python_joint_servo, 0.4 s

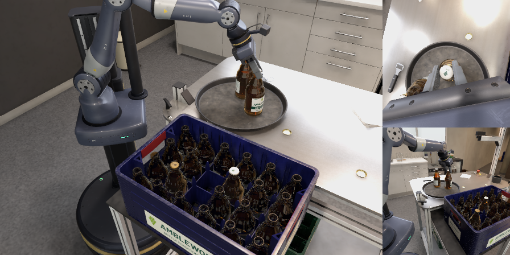R joints -72 33 62 0 55 -1, 255 588 1151, 16 47 -87, 95 -31 0, 28. Torso joints 530. Camera 1130 235 1683, -76 10 -64, 16 99 -3
arm.servo_j([-1.249, 0.582, 1.078, 0.003, 0.962, -0.011])
arm.gripper.move(0.028)
torso.move(0.530)

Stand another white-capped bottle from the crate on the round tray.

arm.servo_j([-1.251, 0.579, 1.078, 0.001, 0.965, -0.009])
arm.gripper.move(0.054)
